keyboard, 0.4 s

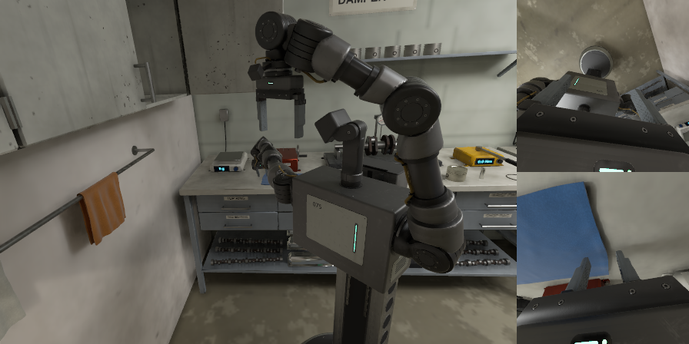R -7 676 1701, 11 92 37, -99 6 15, 47. L 44 142 645, 0 100 0, -65 0 76, 110. Camera 1611, -2 36 93, 100 6 0

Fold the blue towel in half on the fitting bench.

R> a1 f19 w1 i1
